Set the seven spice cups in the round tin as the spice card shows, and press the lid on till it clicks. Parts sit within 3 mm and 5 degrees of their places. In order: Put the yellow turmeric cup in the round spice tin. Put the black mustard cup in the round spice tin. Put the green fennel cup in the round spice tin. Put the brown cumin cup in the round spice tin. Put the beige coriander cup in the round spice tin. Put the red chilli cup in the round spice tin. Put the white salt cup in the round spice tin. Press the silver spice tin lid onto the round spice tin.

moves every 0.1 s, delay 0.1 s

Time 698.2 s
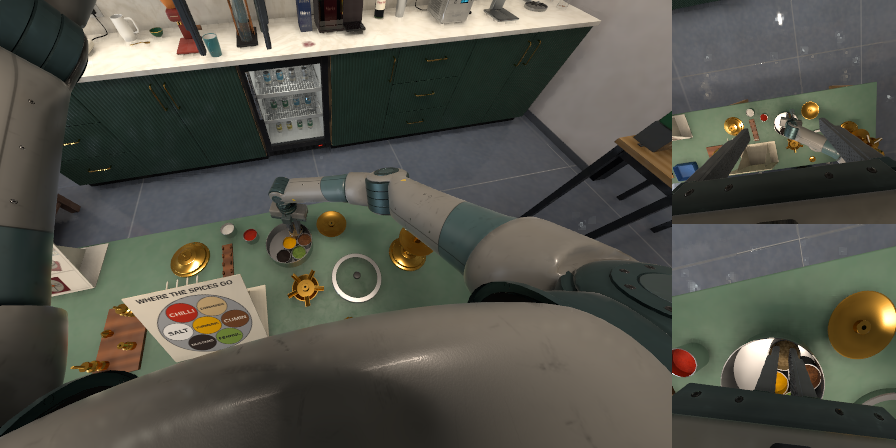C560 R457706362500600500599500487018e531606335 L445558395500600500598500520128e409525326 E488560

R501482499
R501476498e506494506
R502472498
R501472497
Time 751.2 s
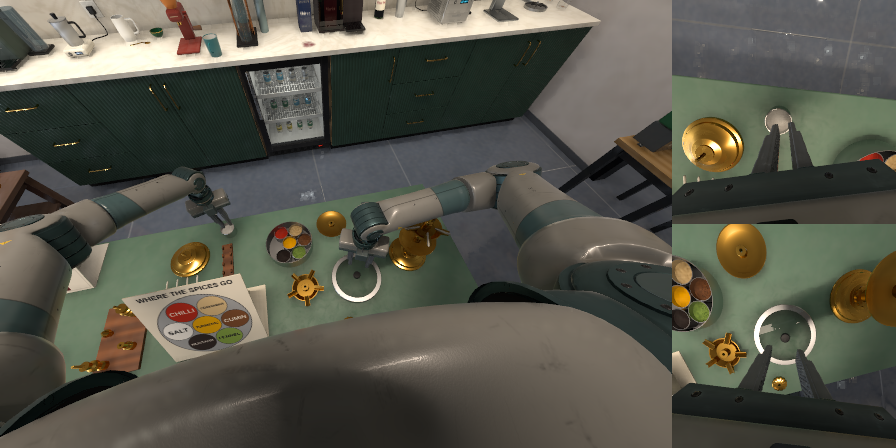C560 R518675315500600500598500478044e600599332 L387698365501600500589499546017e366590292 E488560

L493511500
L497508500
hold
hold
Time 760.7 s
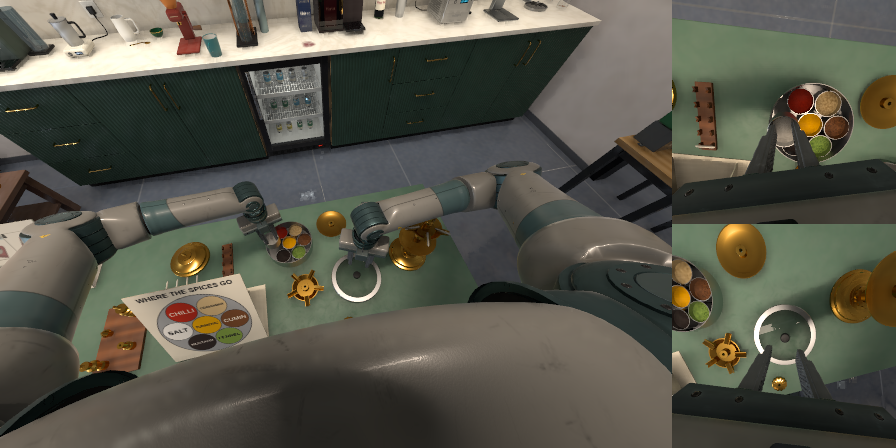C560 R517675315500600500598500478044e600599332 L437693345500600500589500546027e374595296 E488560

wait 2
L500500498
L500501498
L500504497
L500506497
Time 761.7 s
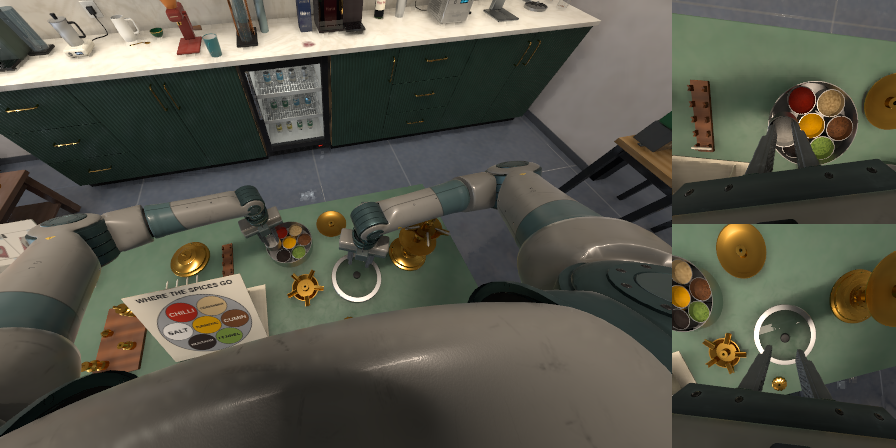C560 R517675315500600500598500478044e600599332 L437696344500600500589500546027e375596296 E488560

hold
hold
hold
L500501500
L500503500
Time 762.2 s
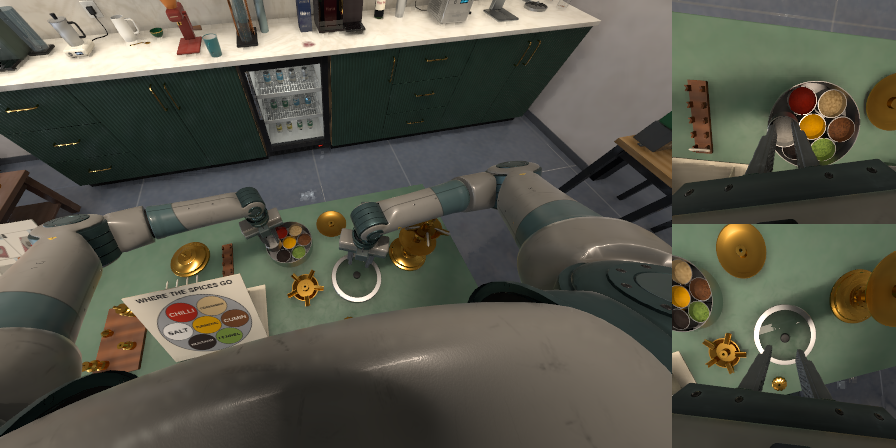C560 R517675315500600500598500478044e600599332 L437697344500600500589500546027e375597296 E488560

L500505500
L500508500
L499511499
L499514498
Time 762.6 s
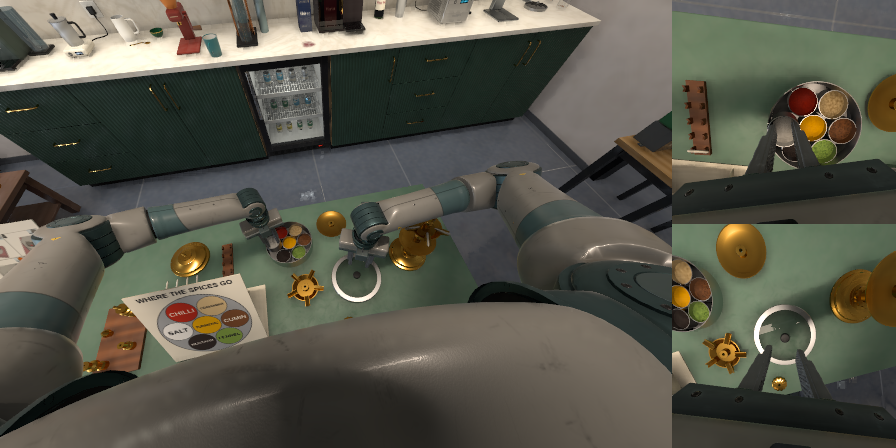C560 R517675315500600500598500478044e600599332 L437700345500600500589500546027e376598296 E488560

L499515498
L500515498
L500513499
L500510500
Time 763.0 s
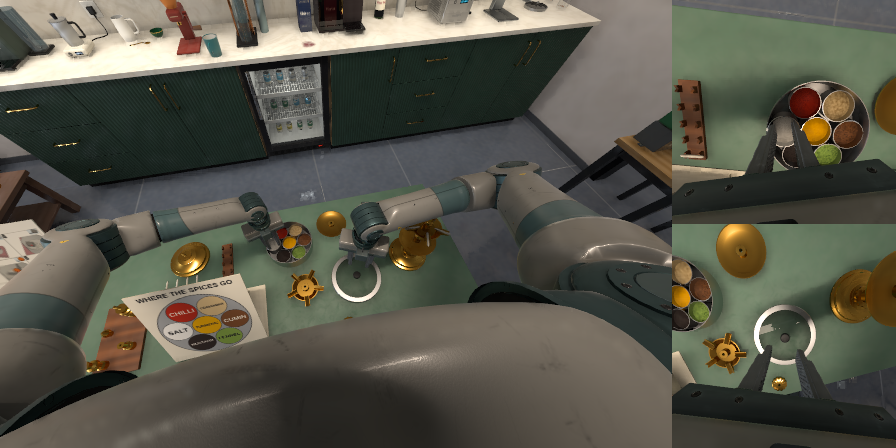C560 R517675315500600500598500478044e600599332 L437704344500600500589500546027e377600295 E488560

L500507500
L500505499
hold
hold
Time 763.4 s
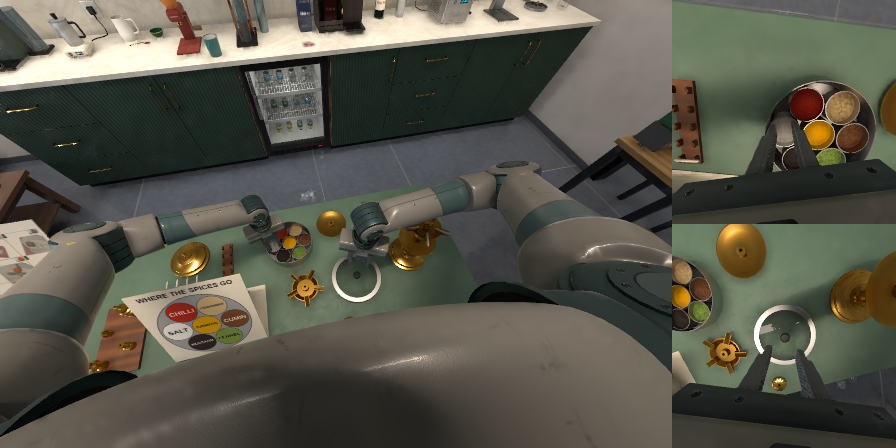C560 R517675315500600500598500478044e600599332 L437707345500600500589500546027e378602295 E488560

hold
L500501499500500500490
hold
L500501499500500500496
hold
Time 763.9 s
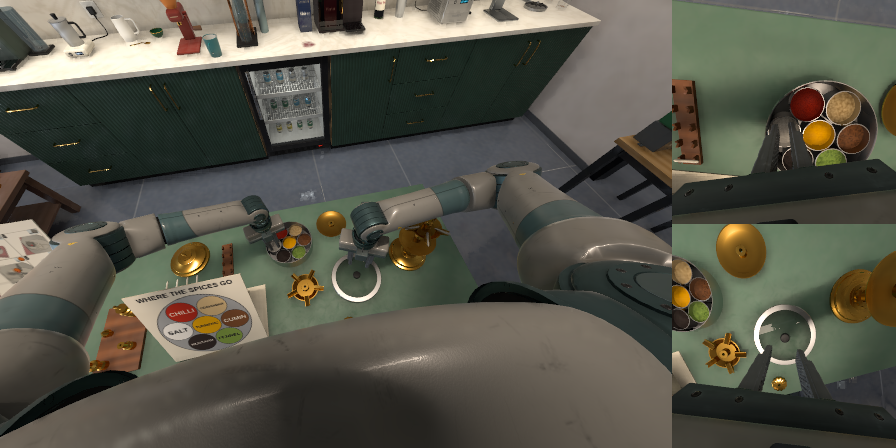C560 R517675315500600500598500478044e600599332 L437707345500600500589500546015e379602295 E488560

L501498499
L501495499
L501490499
L500483499
L500476498e493487504
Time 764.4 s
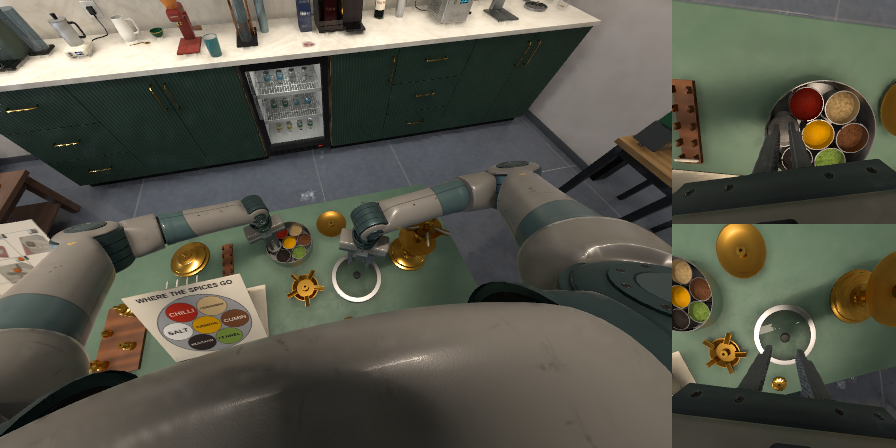C560 R517675315500600500598500478044e600599332 L437707345500600500589500546015e378602295 E488560

L500468498e491482505
L500463499
L500460499
L500462499
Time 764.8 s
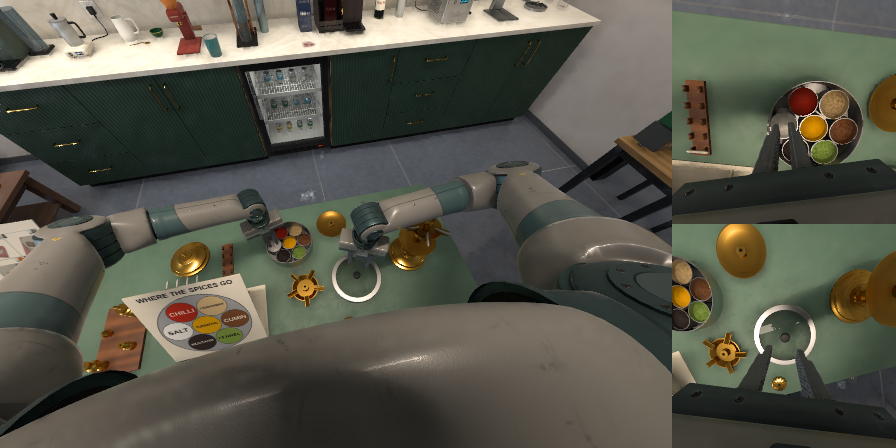C560 R517675315500600500598500478044e600599332 L437698344500600500589500546015e375597296 E488560

L500467498
L500473498
L501479499
L501486500
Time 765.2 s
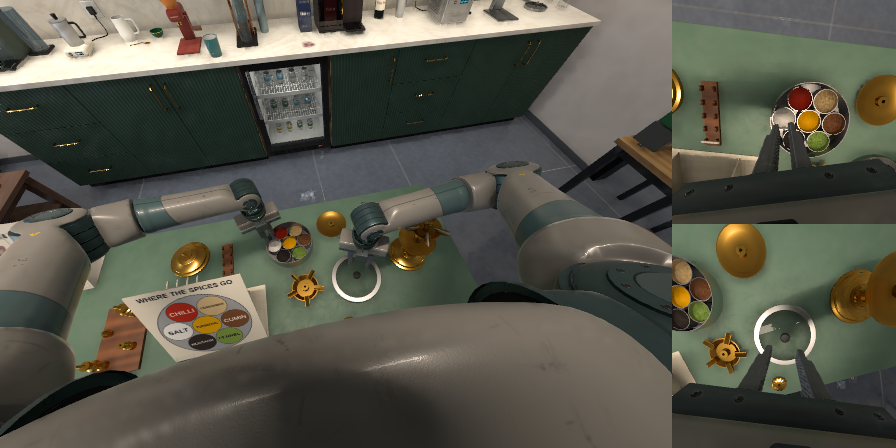C560 R517675315500600500598500478044e600599332 L437687344500600500589500546015e372592296 E488560

hold
hold
hold
hold
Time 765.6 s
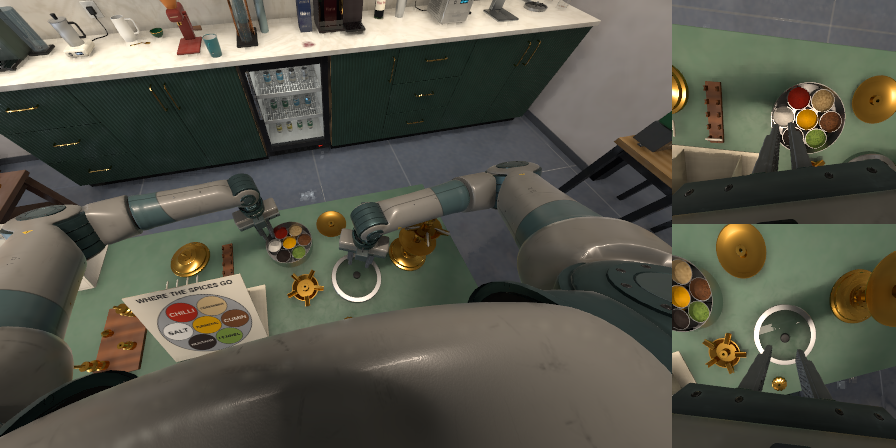C560 R517675315500600500598500478044e600599332 L437684344500600500589500546015e371590297 E488560

L499496499
L497492499
L493485499
L489479499500500500508
L484471500e485480497
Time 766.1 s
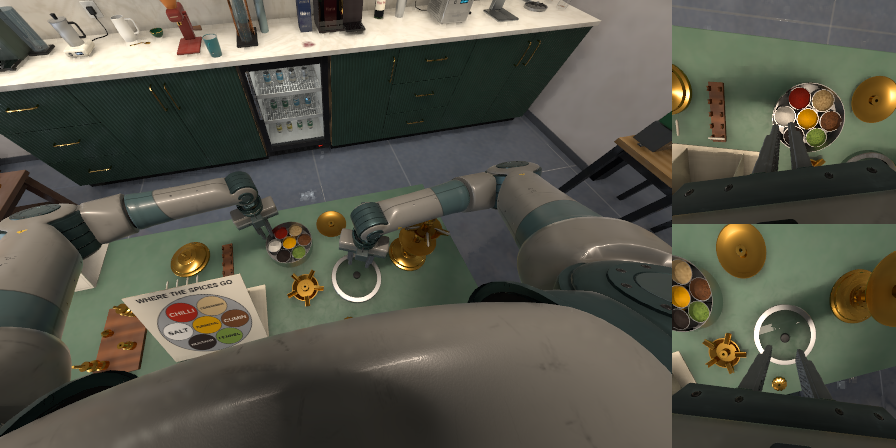C560 R517675315500600500598500478044e600599332 L436681344500600500589500546016e371589297 E488560

L480465500500500500516
L474457500
L469451498500500500516
L465448497
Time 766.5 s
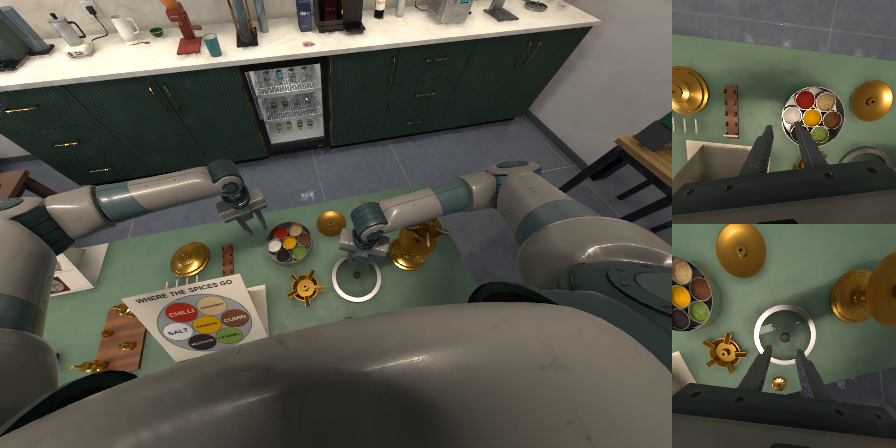C560 R517675315500600499598500478044e600599332 L428668345500600500589500546056e363580294 E488560

L463448495500500500516
L461450495e474467480
L458451494499500500516
L456452494
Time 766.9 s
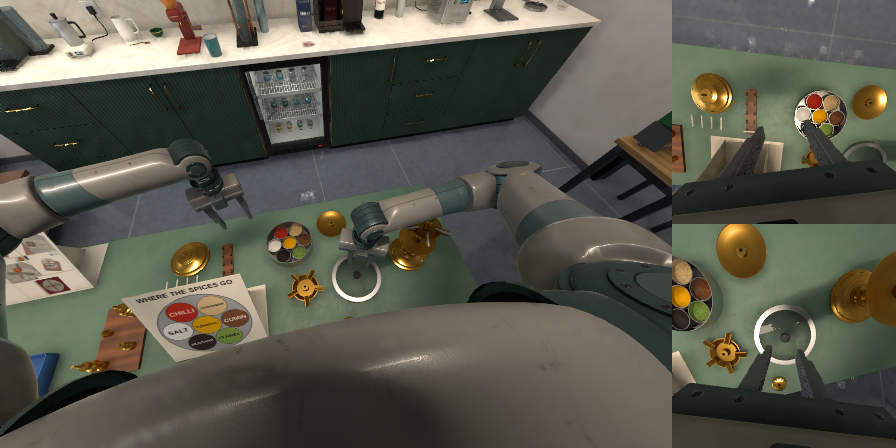C560 R518675315500600500598500478044e600599332 L415652344500600501589500546088e354569287 E488560

L454454494500500500516
L452456493
L452458493500500500516
L451460493
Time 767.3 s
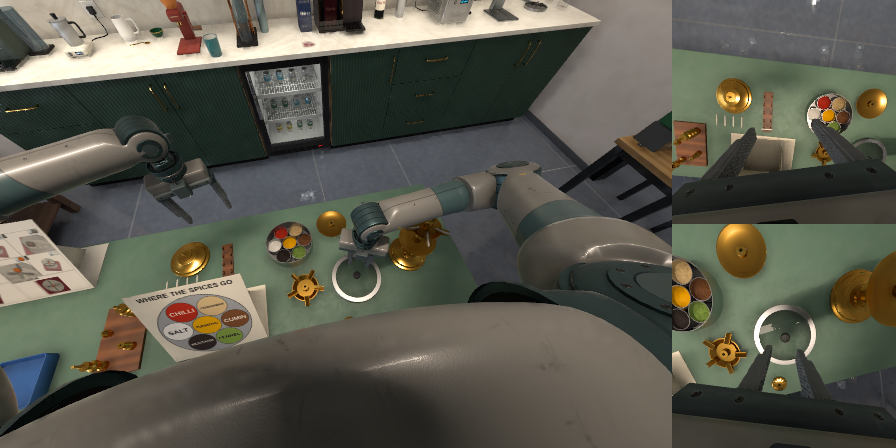C560 R518675315500600500598500478044e600599332 L402639342500600501589499546117e347563279 E488560

L451463492499500501508
L453466492
L457470492e488484476
L462475492e490485479
